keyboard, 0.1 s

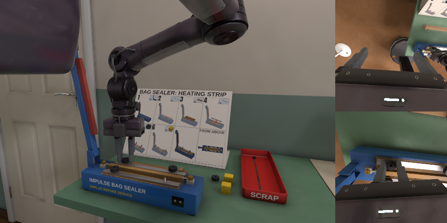R -126 254 601, 1 100 0, 99 -1 -15, 24. L -388 -60 804, 0 100 0, 94 0 -34, 110. Base. Camera 341, 0 18 98, 100 0 0

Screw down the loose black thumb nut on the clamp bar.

R> z15
